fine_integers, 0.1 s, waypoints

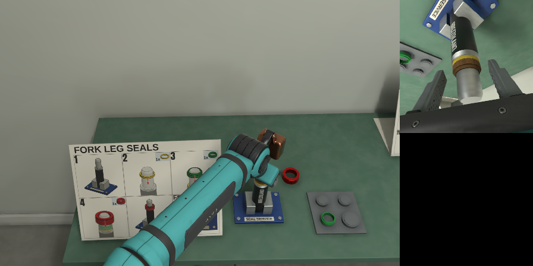R 527 432 171, 35 33 -88, -68 73 0, 65. Base. Camera 245 -181 1041, 12 68 -72, 98 -19 -2
52712,43247,17072,-9728,24773,2508,6450,0,0,0

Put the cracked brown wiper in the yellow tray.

52554,43483,17075,-9739,24791,2522,3006,42,-30,1
